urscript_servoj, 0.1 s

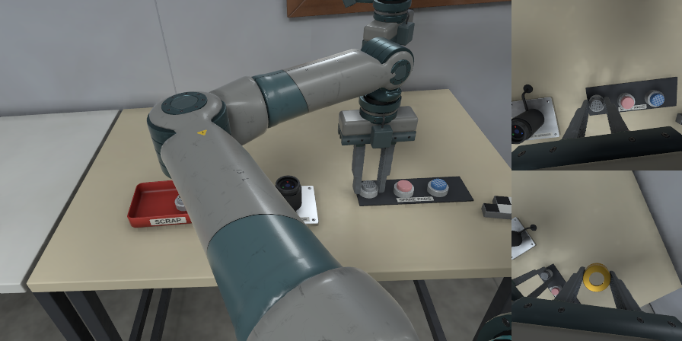R joints 102 24 -96 72 -79 92 -164, 722 -153 129, 0 0 -100, 53 -85 0, 57. L joints 88 11 -89 95 88 -91 66, 568 -43 24, 0 0 -100, -31 -95 0, 36. Torso joints 577. Camera 48 327 563, 76 -20 -62, -32 -94 -8
servoj([1.7800, 0.4104, -1.6815, 1.2553, -1.3851, 1.6043, -2.8629]) # right
rq_move(141) # right
servoj([1.5404, 0.1909, -1.5500, 1.6617, 1.5374, -1.5897, 1.1514]) # left
rq_move(183) # left
set_torso([0.577])

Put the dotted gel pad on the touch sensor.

servoj([1.7804, 0.4105, -1.6814, 1.2562, -1.3850, 1.6045, -2.8622]) # right
rq_move(161) # right
servoj([1.5797, 0.2046, -1.5187, 1.6703, 1.5792, -1.6245, 1.1473]) # left
rq_move(203) # left
